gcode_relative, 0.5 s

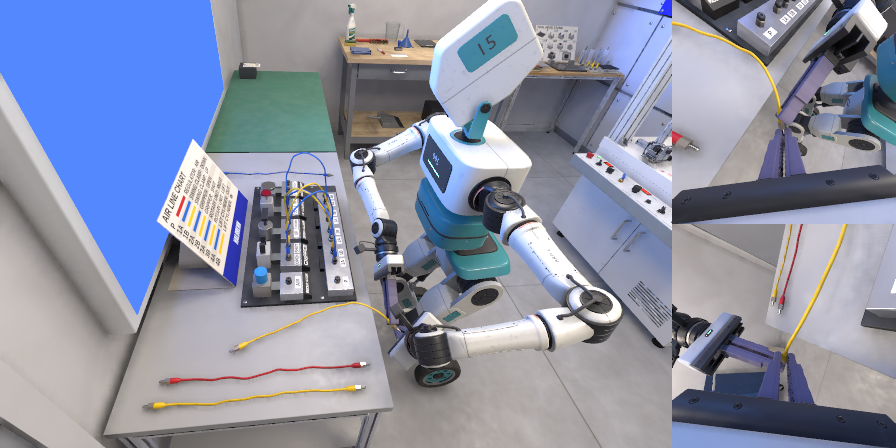R 329 366 30, 4 87 -49, 8 -49 -87, 12. L 311 397 18, -8 -61 -79, -73 -50 46, 4. Base. Camera 587 862 816, -13 -75 -65, -99 12 6

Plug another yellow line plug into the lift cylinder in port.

T1 G91 G1 X0.0 Y0.0 Z0.0 A0.0 B0.0 C0.0 S0.3
T2 G91 G1 X-0.1 Y-0.1 Z0.0 A0.3 B-0.4 C0.0 S18.4
